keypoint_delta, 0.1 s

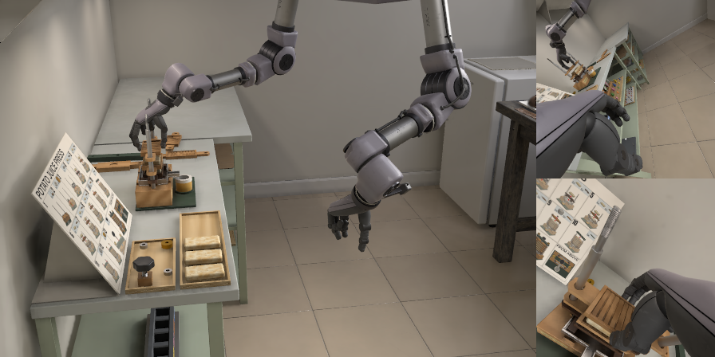R -363 591 1748, 1 100 1, -99 1 -13, 52, tips 15 13 124, 23 80 125, 5 80 126, -12 43 56, -28 41 51. L 184 672 1276, 0 100 0, 52 0 -86, 58, tips 15 -10 124, 24 -83 125, 5 -84 125, -11 -40 66, -27 -37 59. Base. Camera 757, -1 37 93, 100 2 0

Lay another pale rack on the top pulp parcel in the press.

R500517500485500498514499502t503530494i499484497m500486496r500500500l500500500 L500500500502500496498500504t500500500i500500500m500499500r500500500l500500500 B500500500
